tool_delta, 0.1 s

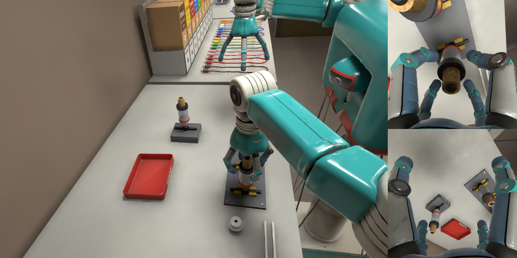R 129 308 726, 0 100 0, -16 0 -99, 126, tips 0 -73 123, 72 0 123, 0 72 123, -72 0 123. L 88 448 392, 0 100 0, 97 0 22, 56, tips 0 35 123, 34 0 123, 0 -34 123, -34 0 123. Base. Camera 564, -6 63 78, 99 10 0

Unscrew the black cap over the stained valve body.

R500500500500500500500 L501500500500500551499i500500500m500500500r500500500 B500500500
